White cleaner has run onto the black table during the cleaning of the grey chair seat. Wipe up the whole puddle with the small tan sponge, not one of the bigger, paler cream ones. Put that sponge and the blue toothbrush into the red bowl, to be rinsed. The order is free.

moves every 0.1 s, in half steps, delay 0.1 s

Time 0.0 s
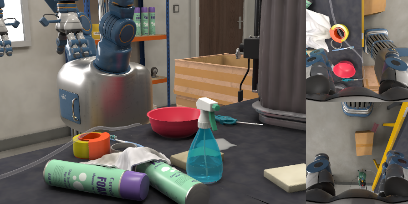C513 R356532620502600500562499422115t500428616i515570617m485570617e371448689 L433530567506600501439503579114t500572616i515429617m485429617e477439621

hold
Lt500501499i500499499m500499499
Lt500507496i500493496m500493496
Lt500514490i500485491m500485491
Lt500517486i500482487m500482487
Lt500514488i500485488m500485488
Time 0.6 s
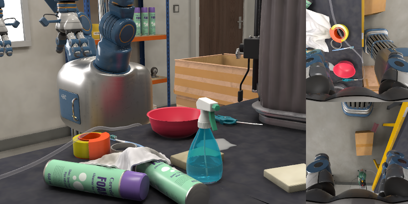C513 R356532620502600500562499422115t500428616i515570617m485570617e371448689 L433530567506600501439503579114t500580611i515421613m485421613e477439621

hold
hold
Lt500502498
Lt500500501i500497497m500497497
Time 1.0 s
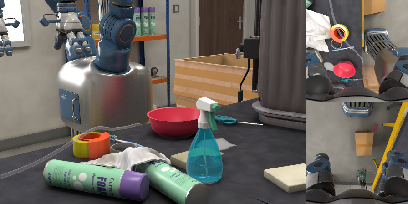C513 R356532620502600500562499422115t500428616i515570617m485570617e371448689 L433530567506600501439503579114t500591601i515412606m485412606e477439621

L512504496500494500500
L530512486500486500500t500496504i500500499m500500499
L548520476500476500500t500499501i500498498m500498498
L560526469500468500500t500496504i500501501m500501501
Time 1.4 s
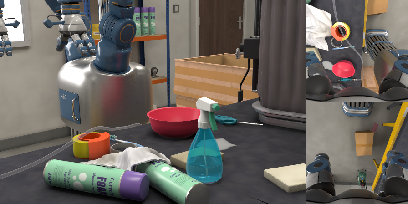C513 R356532620502600500562499422115t500428616i515570617m485570617e371449689 L438532565506600502433503574114t500589603i515412606m485412606e478439621

L568530467500466500500t500501500i500499499m500499499
L572532468500466500500t500498502i500499498m500499498
L571532467500466500500t500501499i500499499m500499499
L569532465498466499500i500499498m500499498
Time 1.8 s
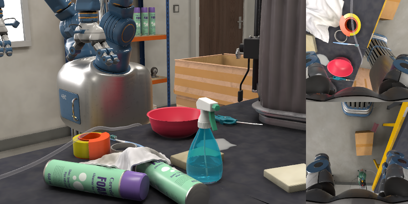C513 R356532620502600500562499422115t500428616i515570617m485570617e371449689 L453539558505600504416502555114t500588604i515413607m485413607e478440618

L569532465498464499500
L571532467500464500500
L572530468500466500500i500498498m500498498
L573530466498466499500
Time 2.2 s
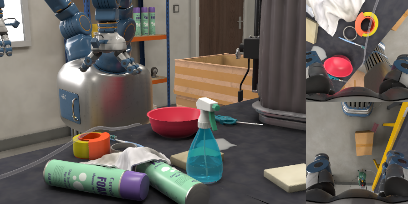C513 R356532620502600500562499422115t500428616i515570617m485570617e371449689 L468546550504600505405502530114t500589603i515414608m485414608e477443612

L572530465498466499500
L571532467500466500500
L571532467500466500500i500497497m500497497
L569530465500466500500
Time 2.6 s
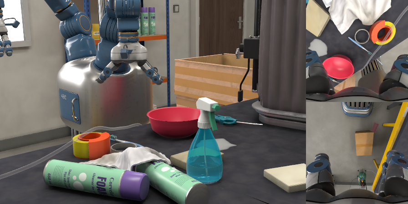C513 R356532620502600500562499422115t500428616i515570617m485570617e371449689 L484553543503600506400502505114t500589603i515414608m485414608e476448604

L569530465498464499500
L569532465498464499500i500498498m500498498
L567532464498466499500
L566532466500466500500
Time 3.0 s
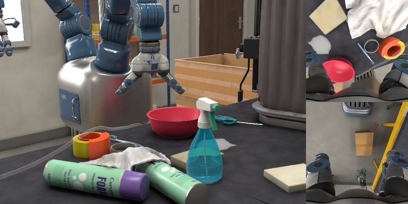C513 R356532620502600500562499422115t500428616i515570617m485570617e371449689 L499560535501600506403503478114t500589603i515414608m485414608e477456594

L568532467500466500500i500497497m500497497
L570534468498466499500
L570540468498466499500
L571550467498470499500
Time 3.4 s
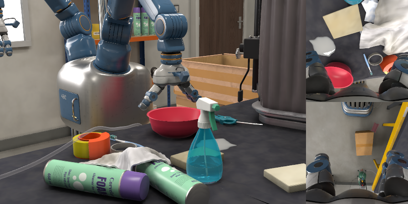C513 R356532620502600500562499422115t500428616i515570617m485570617e371449689 L514568528500600507412503453114t500589603i515414608m485414608e480467584

L564560469500476500500i500498498m500498498
L554568475500482500500
L541568481498490499500
L527560487498496499500i500497497m500497497
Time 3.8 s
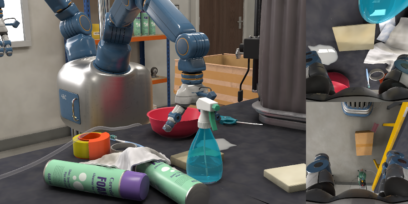C513 R356532620502600500562499422115t500428616i515570617m485570617e371449689 L528582522499600507421503439114t500589603i515414608m485414608e487485576

L517538492
L507516497
L502502501
hold
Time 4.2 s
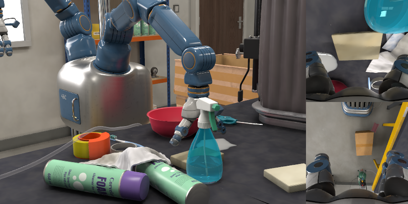C513 R356532620502600500562499422115t500428616i515570617m485570617e371449689 L531589520499600507422503438114t500589603i515414608m485414608e490494574

hold
hold
L497520501
L496540502
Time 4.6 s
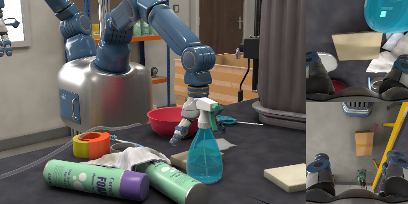C513 R356532620502600500562499422115t500428616i515570617m485570617e371449689 L531589520499600506421503438114t500589603i515414608m485414608e490494574

L498548503
L501544503
L499538502499502502500
L500532500
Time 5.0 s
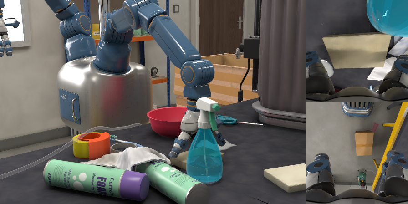C513 R356532620502600500562499422115t500428616i515570617m485570617e371449689 L530599521499600506421503438114t500589603i515414608m485414608e491500573

L500520500
hold
hold
hold
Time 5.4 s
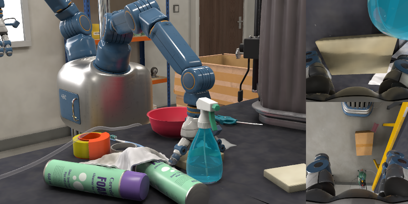C513 R356532620502600500562499422115t500428616i515570617m485570617e371449689 L530602521498600506421502439114t500589603i515414608m485414608e492503572

Lt500497502
Lt500492507i500503502m500503502
Lt500489509i500506504m500506504
Lt500489508
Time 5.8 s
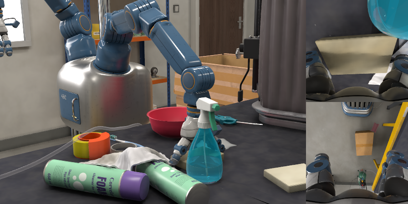C513 R356532620502600500562499422115t500428616i515570617m485570617e371449689 L530602521498600506421502439114t500585606i515416609m485416609e492503572

Lt500489507
Lt500488506i500505503m500505503
Lt500488504i500510504m500510504
Li500514504m500514504
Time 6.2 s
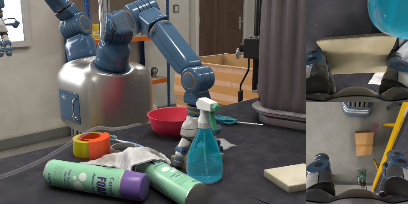C513 R356532620502600500562499422115t500428616i515570617m485570617e371449689 L530602521498600506421502439114t500574614i515423614m485423614e492503572

L502498501t500495502
L501478503t500496502i500505502m500505502
L500456507t500494502i500504501m500504501
L501444513
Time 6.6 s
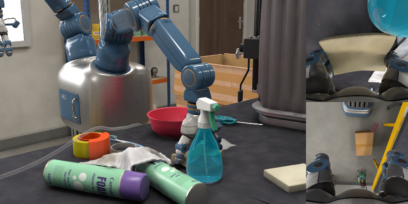C513 R356532619502600500562499422115t500428616i515570617m485570617e371449689 L530599521498600506421502439114t500570615i515432617m485432617e491501573

L503446521
L506462539
L508478559t500497501
L510488577t500497501
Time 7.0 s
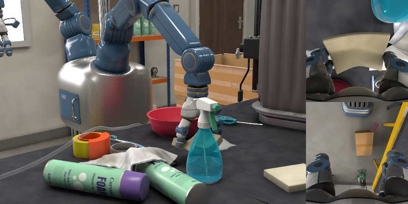C513 R356532620502600500562499422115t500428616i515570617m485570617e371449689 L531590528498600506421502439109t500566616i515434618m485434618e490490576

L512494586i500502501
L512498578
L509500560
L505500534
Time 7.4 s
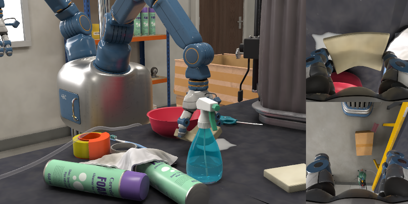C513 R356532620502600500562499422115t500428616i515570617m485570617e371449689 L533588545498600506421502439109t500565616i515434618m485434618e492478581

hold
hold
hold
L501522503
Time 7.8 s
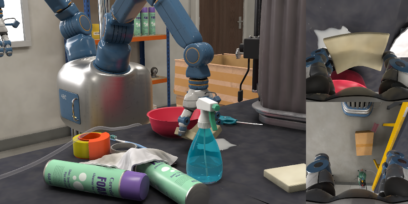C513 R356532620502600500562499422115t500428616i515570617m485570617e371449689 L533588547498600506421502439109t500565616i515434618m485434618e493476583

L501544503
L501554503
L500548507
L504532524
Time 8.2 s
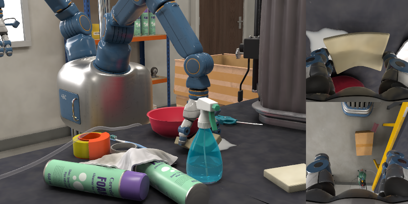C513 R356532619502600500562499422115t500428616i515570617m485570617e371449689 L533598548498600506421502439109t500565616i515434618m485434618e495482581

L509518541
L519508557
L525502565
L532500565e537482531
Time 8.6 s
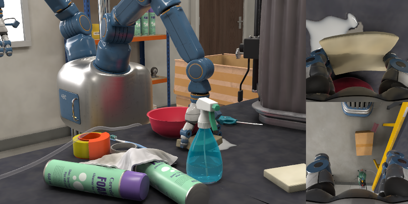C513 R356532620502600500562499422115t500428616i515570617m485570617e371449689 L536601557498600506421502439110t500567616i515433618m485434618e499482582

L541498559
L551498551
L557500541
L564500526
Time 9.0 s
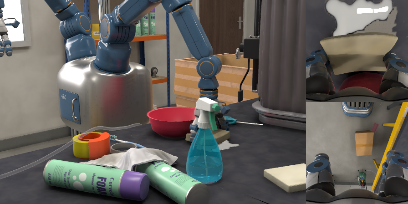C513 R356532620502600500562499422115t500428616i515570617m485570617e371449689 L546601570498600506421502439110t500567616i515433618m485434618e507480588

L569500510
L566500492
L559500473
L540500452
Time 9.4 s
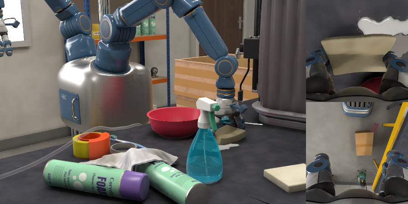C513 R356532620502600500562499422115t500428616i515570617m485570617e371449689 L560601570498600506421502439110t500567616i515433618m485433617e513485590

L514500436m500503501
L489500431
L472500435
L461500442
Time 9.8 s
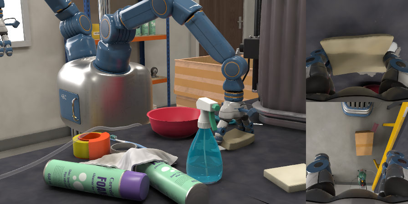C513 R356532620502600500562499422115t500428616i515570617m485570617e371449689 L562601557498600506421502439111t500566616i515433618m485433617e513492587

L452500449
L442500457
L435502468
L434502485
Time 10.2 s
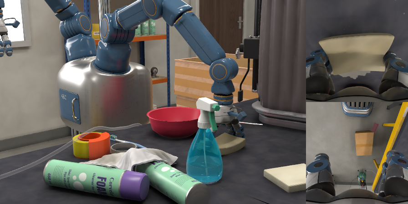C513 R356532620502600500562499422115t500428616i515570617m485570617e371449689 L551601547498600506421502439111t500566616i515433618m485433617e506493582

L434502499
L444502521
L456502543
L480500558
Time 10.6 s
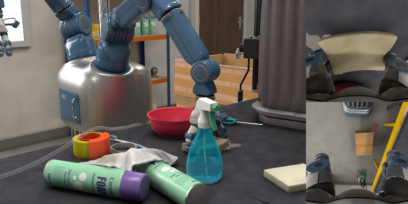C513 R356532620502600500562499422115t500428616i515570617m485570617e371449689 L537601548499600506421502439111t500566616i515433617m485433617e499487580

L503498566
R502498501 L527500566
L541500559
L554500546
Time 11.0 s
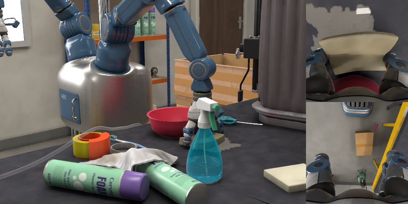C513 R356532620502600500562499422115t500428616i515570617m485570617e371449689 L539601562498600506421502439111t500566616i515433618m485434617e502481585

L559498530
L550498499
L534500469
L507502452
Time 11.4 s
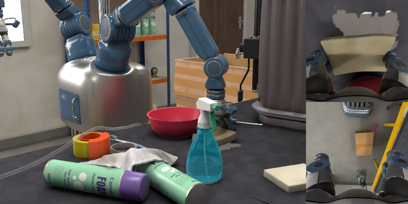C513 R356532620502600500562499422115t500428616i515570617m485570617e371448689 L550601565498600506421502439111t500566616i515433618m485434617e508483588

L484500447
L476488463
L478470486e483472504
L479448508e484448518
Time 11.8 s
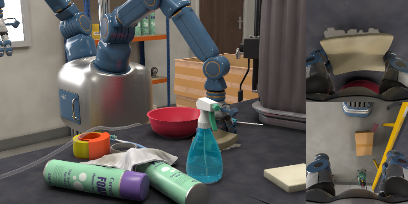C513 R356532620502600500562499422115t500428616i515570617m485570617e371448689 L548599557498600506421502439110t500566616i515433618m485433617e505485584

L478432524
L475424532
L474422533
L471424538
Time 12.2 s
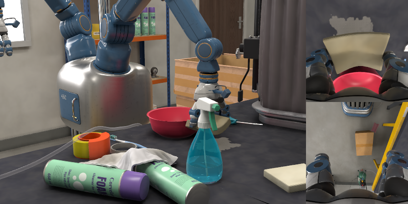C513 R356532620502600500562499422115t500428616i515570617m485570617e371449689 L542584562499600506421502439109t500565616i515433618m485434618e501472590

L466430547502498501500
L456448562
L444470574
L437488581
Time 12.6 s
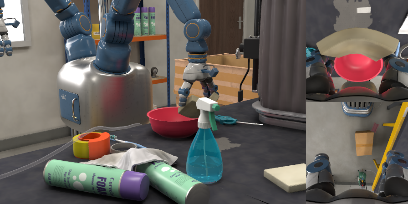C513 R356532620502600500562499422115t500428616i515570617m485570617e371449689 L533571573498600506421502438108t500565617i515433618m485436618e494456600

L436500583
L445504572
L459504554
L477504528500498500500
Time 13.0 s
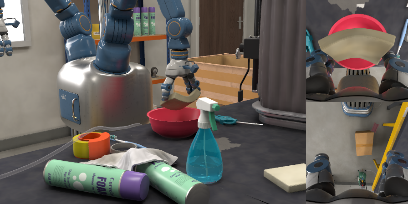C513 R356532620502600500562499422115t500428616i515570617m485570617e371449689 L521571590498600506421502438108t500565617i515433618m485436618e490447611

hold
L500500500
hold
hold
